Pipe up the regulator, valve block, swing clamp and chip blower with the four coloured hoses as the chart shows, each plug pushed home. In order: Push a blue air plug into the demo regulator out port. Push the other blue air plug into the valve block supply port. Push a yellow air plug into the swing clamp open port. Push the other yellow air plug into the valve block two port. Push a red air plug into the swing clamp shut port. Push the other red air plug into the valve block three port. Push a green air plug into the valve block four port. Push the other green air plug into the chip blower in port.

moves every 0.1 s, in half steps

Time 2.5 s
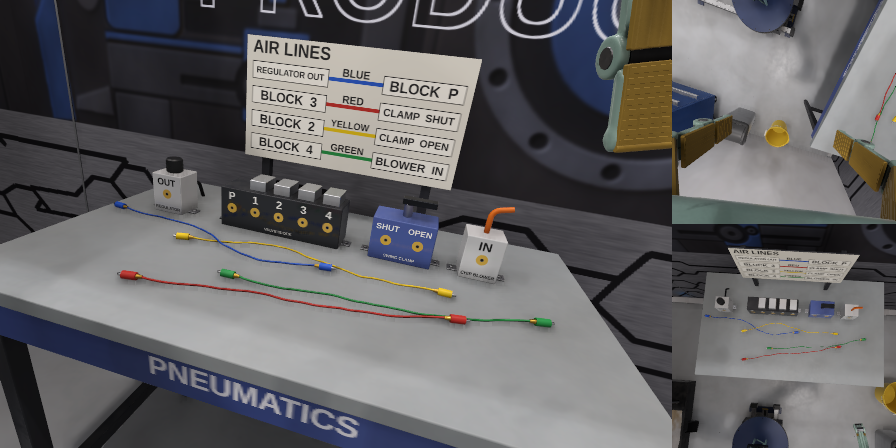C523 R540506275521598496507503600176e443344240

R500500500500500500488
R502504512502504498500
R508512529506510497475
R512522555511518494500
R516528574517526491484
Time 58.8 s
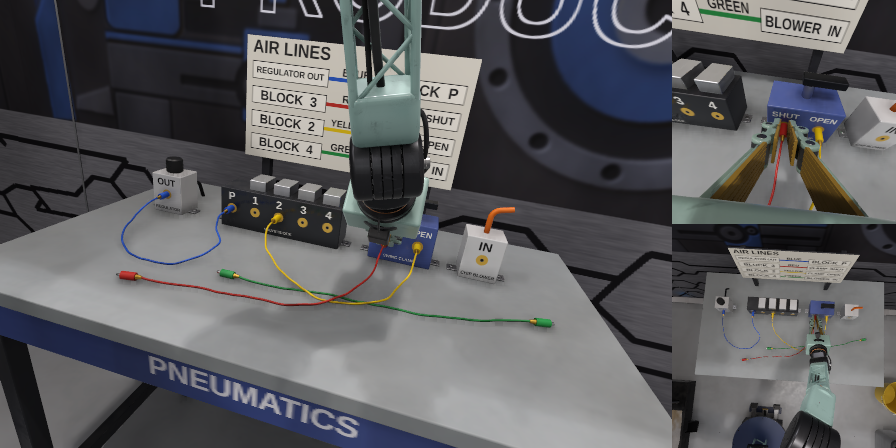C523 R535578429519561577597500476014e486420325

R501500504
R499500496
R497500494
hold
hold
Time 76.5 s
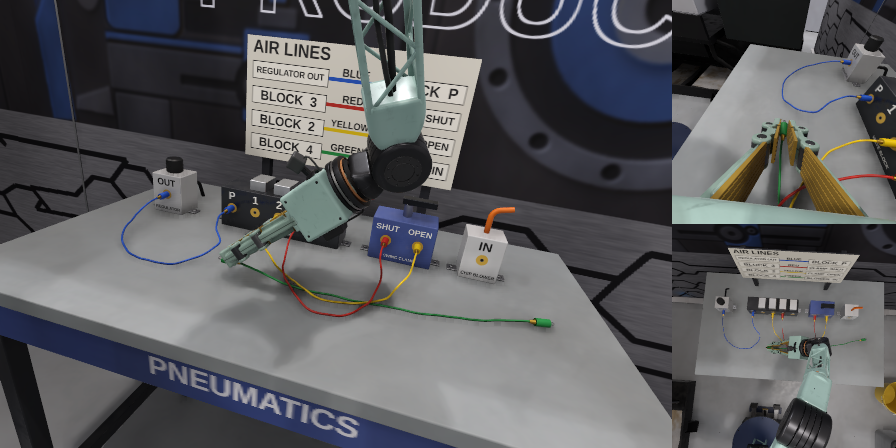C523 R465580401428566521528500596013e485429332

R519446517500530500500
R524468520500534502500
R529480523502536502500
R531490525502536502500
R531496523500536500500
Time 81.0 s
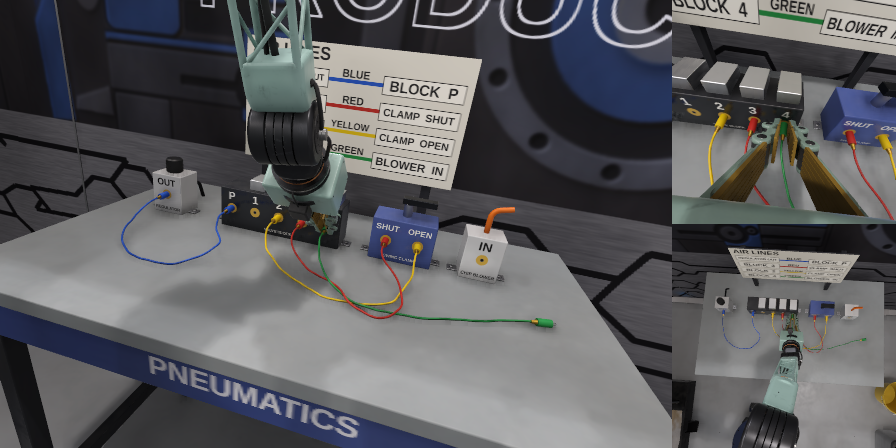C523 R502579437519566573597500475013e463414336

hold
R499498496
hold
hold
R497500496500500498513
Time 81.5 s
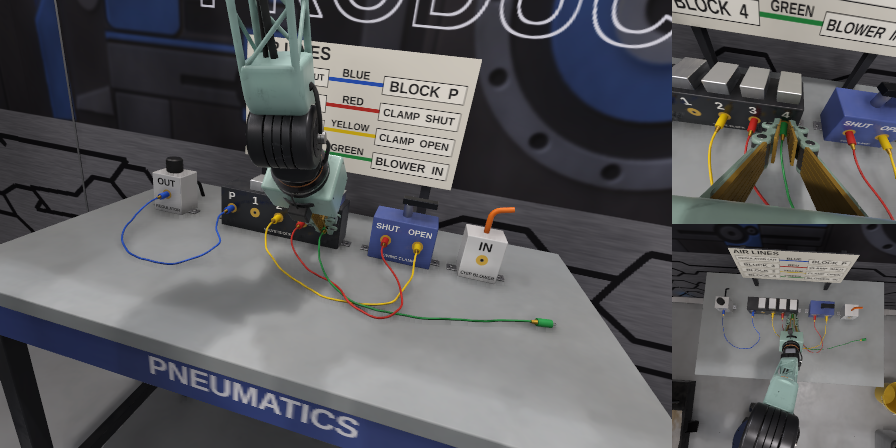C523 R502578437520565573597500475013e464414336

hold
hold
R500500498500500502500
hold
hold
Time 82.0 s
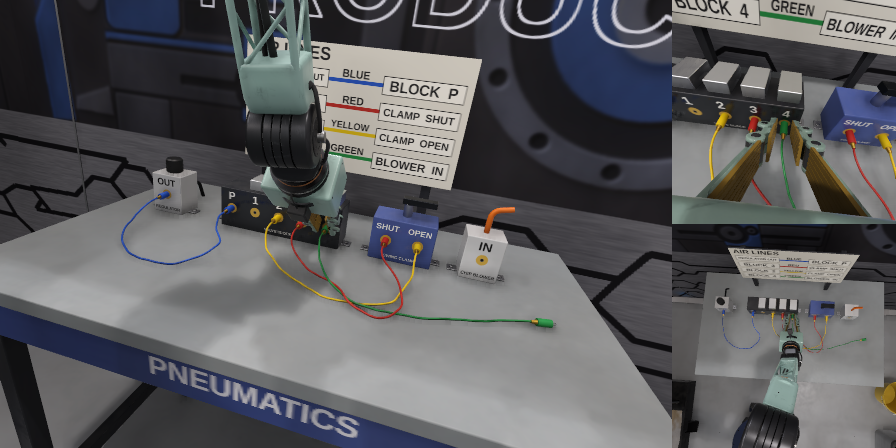C523 R502578437519565573597500475027e464414336

R499480484
R500464467500502500500
R515460459500512500500
R537472458500522500500
R563482458500530500500
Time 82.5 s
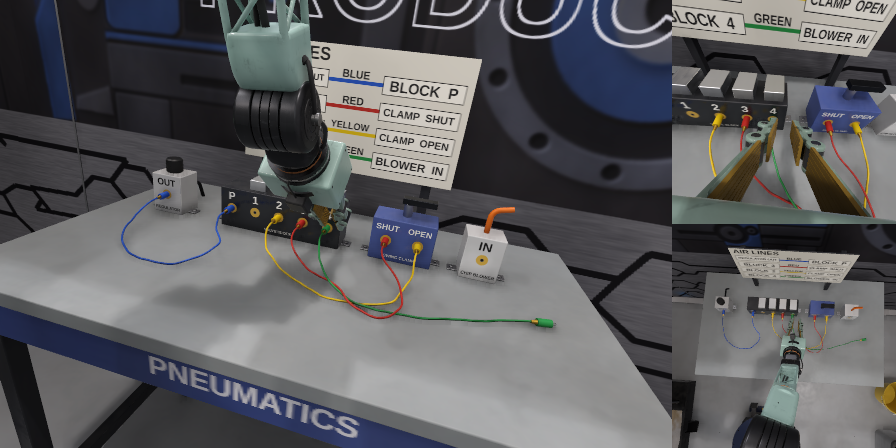C523 R508571427527565571593501464027e463406331

R583488456500536500500
R594496460498538498500
R596500461498538498500
R596500459500538498500
R594502460499540496500
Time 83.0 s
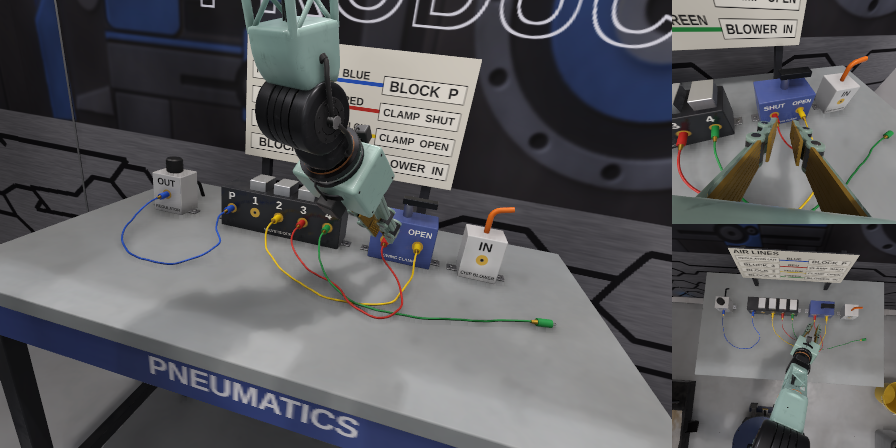C523 R533570416548565559577502436027e467405328

R595502462497540496500
R595500462497540496500
R596500459499540496500
R594500460499540496500
R595504462497540496500
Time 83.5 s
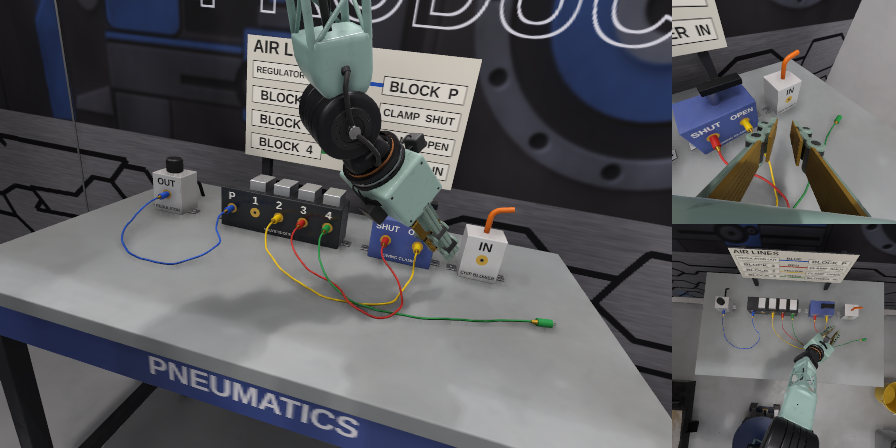C523 R559570405565565539551501414027e472409327

R594508460497540496500
R594516460499540496500
R594522460499538496500
R593530462497538496500
R591530462499538496500
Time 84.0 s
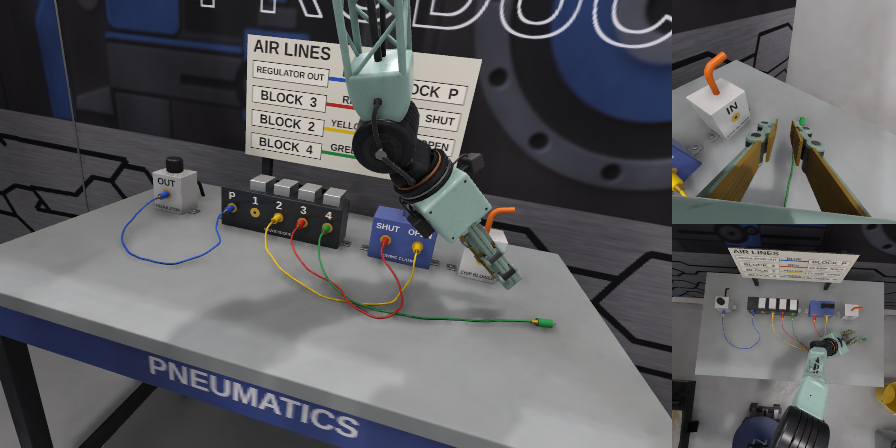C523 R585575394574565514518501402027e481420329

R583530466499538496500
R572526470499534496500
R549518481499526496500
R530510486499518496500
R513504493
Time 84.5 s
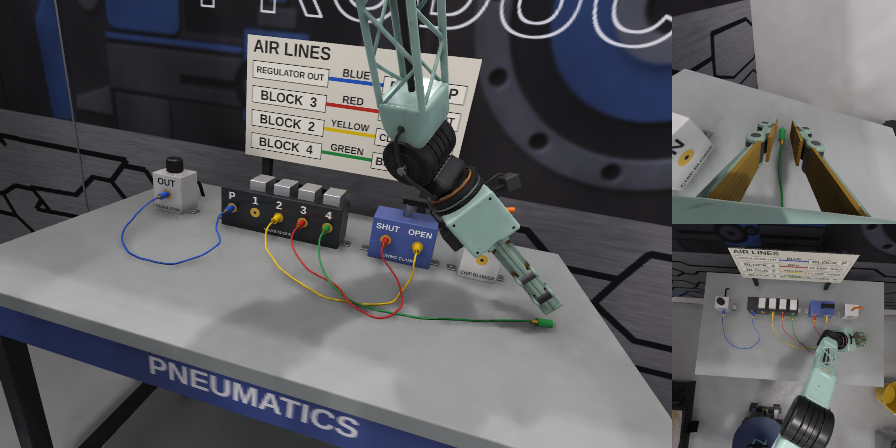C523 R599580388576565496494500400027e488434332

hold
hold
hold
R502518502500498500500
R504532501500496500500
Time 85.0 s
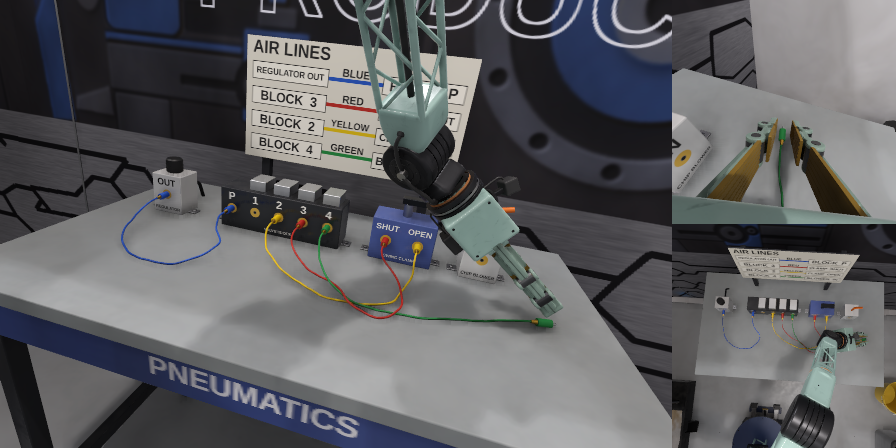C523 R600583388576564496495500400027e488436333

R506538501
R504534501
R504522501
R502514500
R500506498
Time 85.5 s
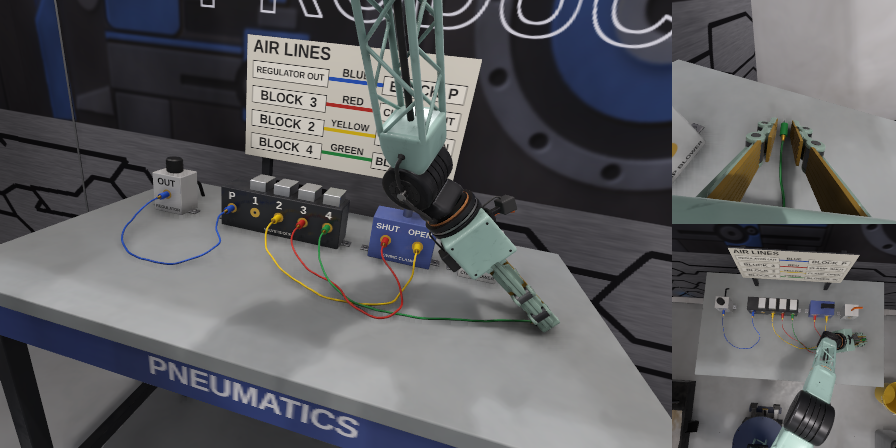C523 R601589388577564497496500400027e490442334

hold
hold
R500500500500500500474
hold
hold
hold
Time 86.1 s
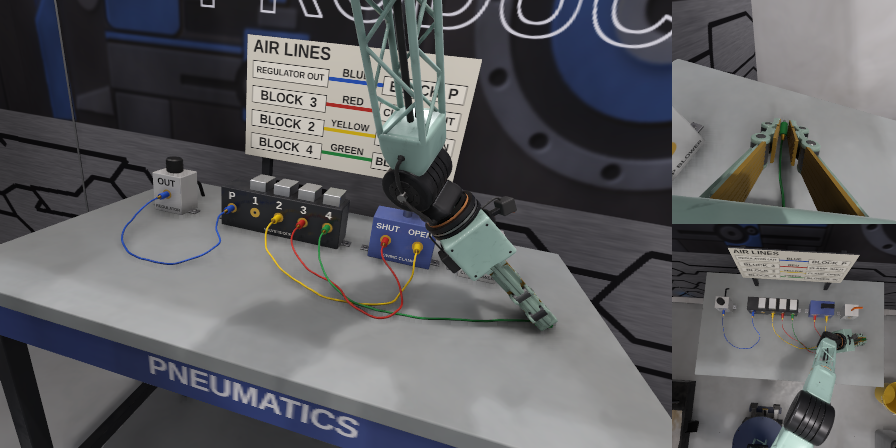C523 R601589388577564497496500400014e490442334

hold
hold
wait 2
R498466502500496500500
R497432505500490500500
R491428506500480502500
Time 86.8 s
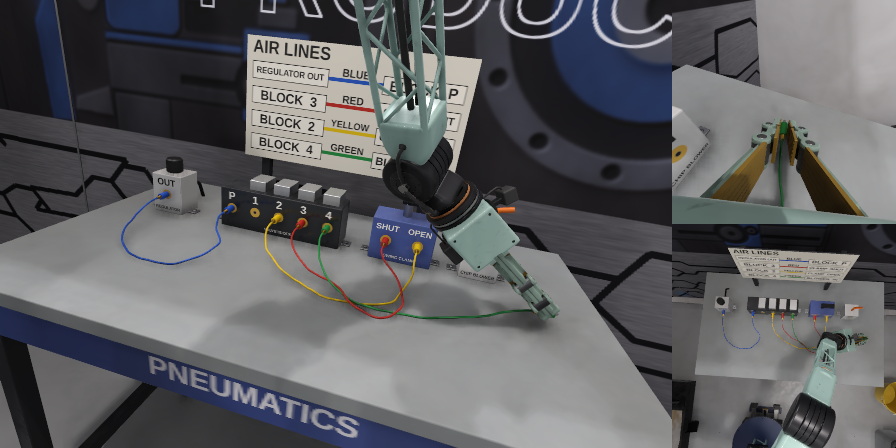C523 R600582388577563500500500400013e489436332

R490448512500470502500
R487468517500464500500
R481478518500462500500
R483492517500462502500
R485500517503464504500
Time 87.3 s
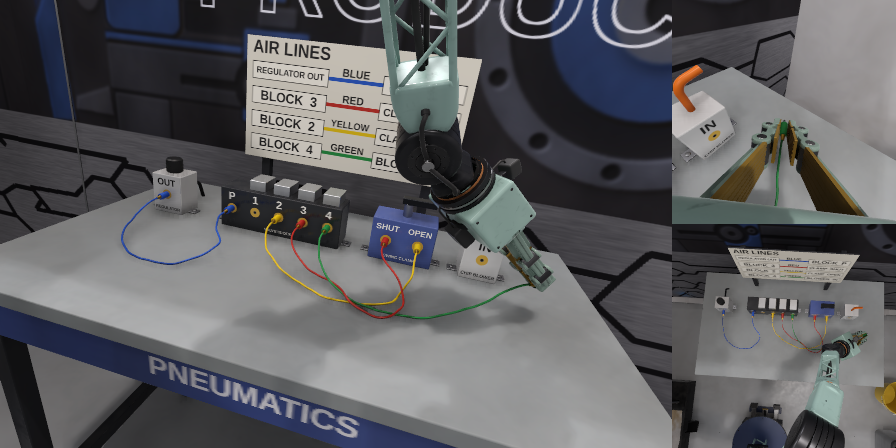C523 R596573392574563523530499405013e490422323

R483502517503464504500
R483502516500466502500
R485500515500466502500
R485500517502466502500
R485502515503466504500
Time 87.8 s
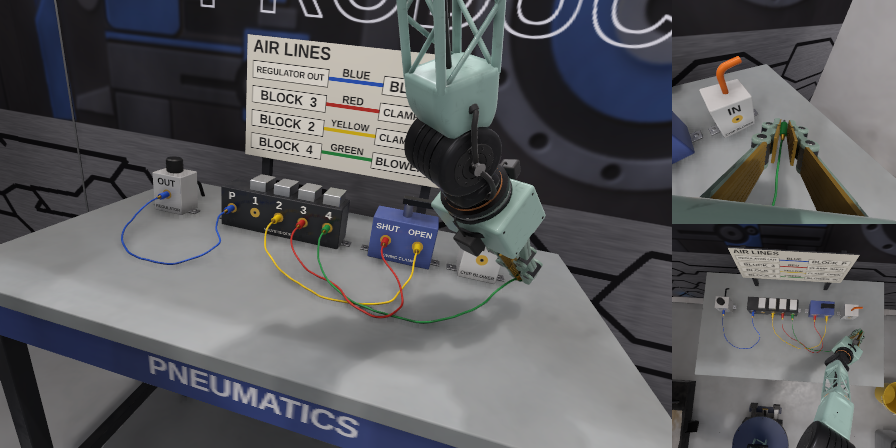C523 R592573397564563543557498418013e494419316

R485504515503466504500
R485504515502466502500
R485506515502464502500
R485510517501464504500
R485514515501464504500
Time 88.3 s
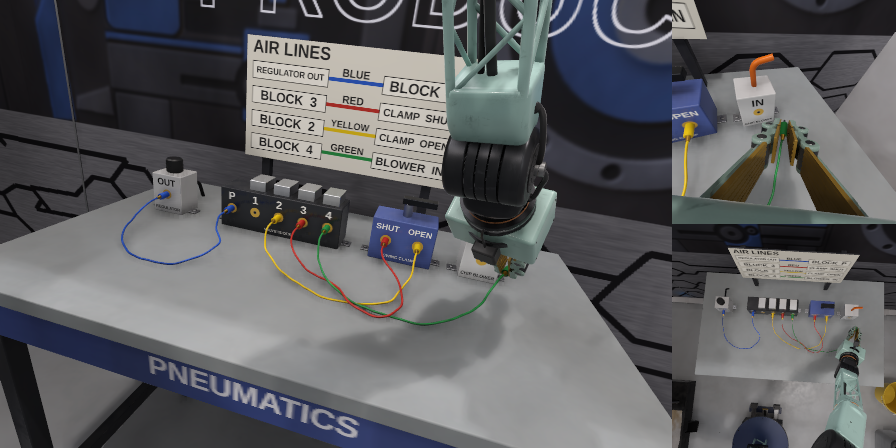C523 R588574401548564560579499439013e501419310

R483514516502464502500
R483514516504462501500
R485516515502462502500
R486516513503464504500
R489512508503472504500
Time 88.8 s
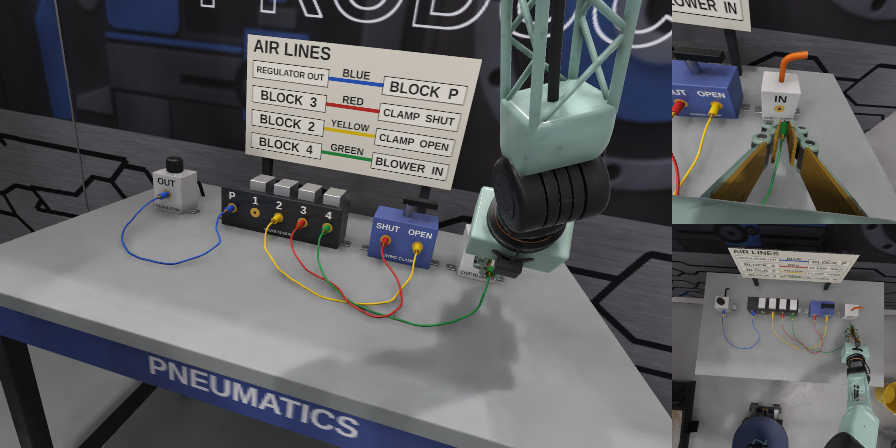C523 R583578406526564572594499467013e509426305

R494506503502480502500
hold
R500502500
hold
hold
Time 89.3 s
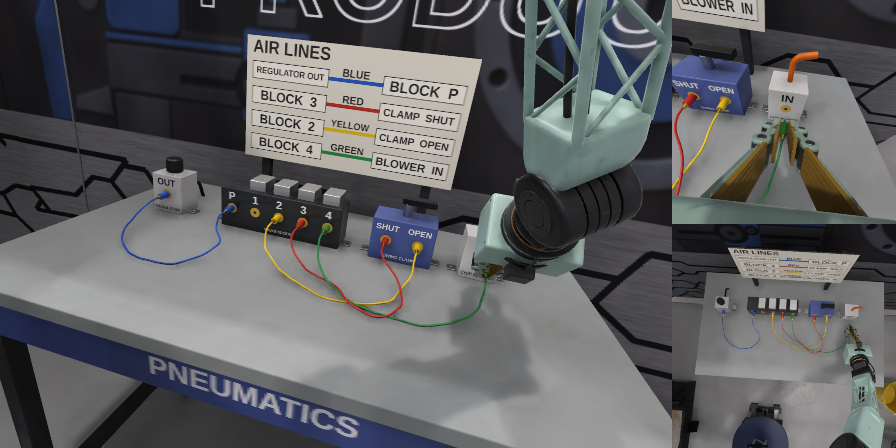C523 R582579406519564575597500475013e512428303

R503500514
R507498525
R508500529
R507498525
R506498519
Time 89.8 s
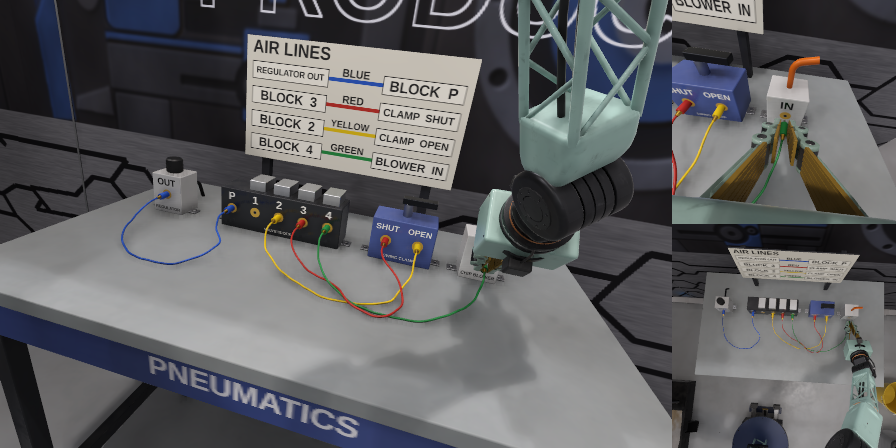C523 R584579412519564574597500475013e511430306

R503500516
R503500514500500500500
R503500514
R505500513
R505500515
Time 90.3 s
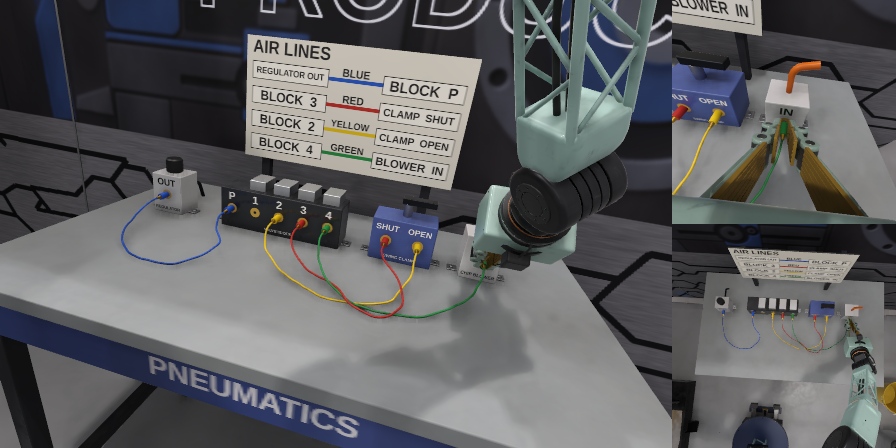C523 R584579415519565574597500475013e511432307

R505500517
R506500519
hold
R504500511
hold
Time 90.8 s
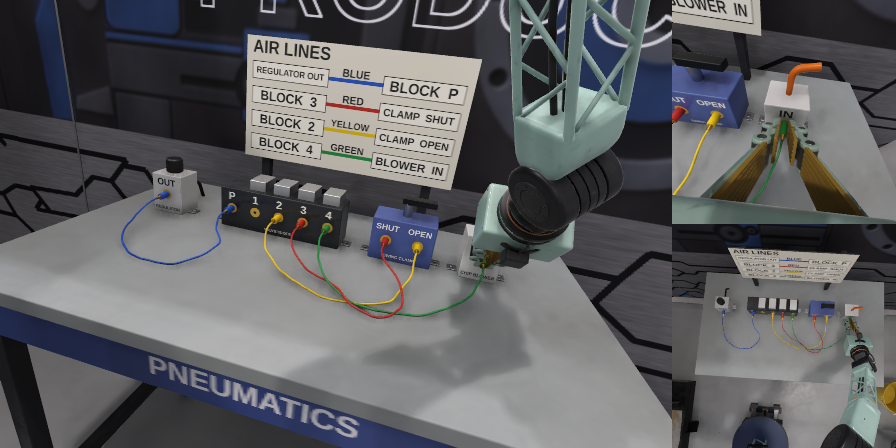C523 R585579416519565574597500475013e511432308

hold
R502498502
R499498496
R499498496
R499498496
